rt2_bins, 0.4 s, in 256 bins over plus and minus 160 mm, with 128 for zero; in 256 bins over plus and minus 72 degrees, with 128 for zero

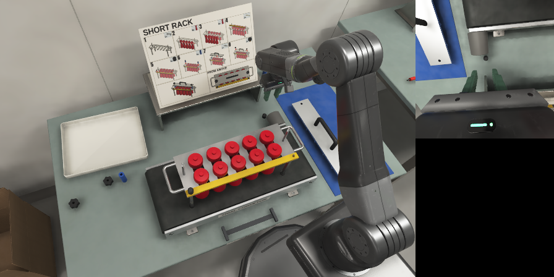R 634 -143 143, 0 0 -100, 17 99 0, 34. Base. Camera 130 457 1082, 43 -26 -87, -50 -86 1

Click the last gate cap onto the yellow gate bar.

0 130 130 69 128 128 128 175 128 128 128
